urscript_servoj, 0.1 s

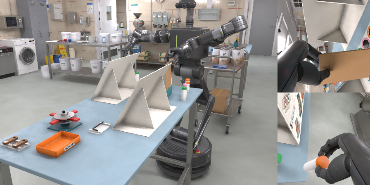R joints 49 79 -39 134 -121 84 -120, 387 -327 1042, 0 0 -100, 98 -18 0, 23, tips 15 28 124, 24 65 125, 6 66 126, -10 43 56, -22 42 51. L joints 125 50 -133 128 16 -36 40, 502 145 1081, 77 17 -61, -30 95 -12, 0, tips 15 -40 124, 25 -51 126, 6 -53 125, -10 -43 56, -22 -41 51. Torso joints 330. Base. Camera 1825 1023 1380, -72 -62 -30, -65 76 -1
servoj([0.8610, 1.3711, -0.6734, 2.3338, -2.1051, 1.4710, -2.0935]) # right
rq_move(194) # right
set_thumb([0.015, 0.028, 0.124]) # right
set_index([0.024, 0.065, 0.125]) # right
set_middle([0.006, 0.066, 0.126]) # right
set_ring([-0.010, 0.043, 0.056]) # right
set_little([-0.022, 0.042, 0.051]) # right
servoj([2.1903, 0.8666, -2.3287, 2.2334, 0.2860, -0.6246, 0.6966]) # left
rq_move(255) # left
set_thumb([0.015, -0.040, 0.124]) # left
set_index([0.025, -0.051, 0.126]) # left
set_middle([0.006, -0.053, 0.125]) # left
set_ring([-0.010, -0.043, 0.056]) # left
set_little([-0.022, -0.041, 0.051]) # left
set_torso([0.330])
set_base([0.000, 0.000, 0.0000])

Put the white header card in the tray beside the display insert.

servoj([0.8674, 1.3707, -0.6691, 2.3340, -2.0981, 1.4777, -2.0955]) # right
rq_move(233) # right
set_thumb([0.016, 0.045, 0.119]) # right
set_index([0.023, 0.058, 0.123]) # right
set_middle([0.006, 0.056, 0.122]) # right
set_ring([-0.010, 0.042, 0.056]) # right
servoj([2.1472, 0.8861, -2.3007, 2.2329, 0.2741, -0.6335, 0.6733]) # left
set_thumb([0.018, -0.063, 0.114]) # left
set_index([0.021, -0.039, 0.121]) # left
set_middle([0.005, -0.043, 0.120]) # left
set_little([-0.021, -0.041, 0.052]) # left
set_torso([0.328])
set_base([0.000, 0.000, -0.0002])
